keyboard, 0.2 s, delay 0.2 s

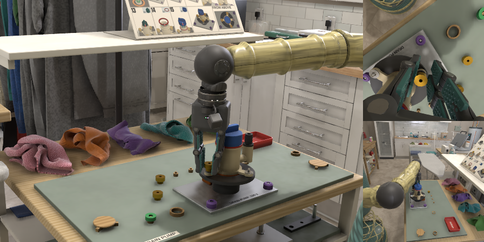R 77 425 1045, 0 100 1, -97 0 23, 23. Camera 533, 1 30 95, 100 -3 0

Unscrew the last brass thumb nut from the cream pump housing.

> a5 f1 w2 e21 z15
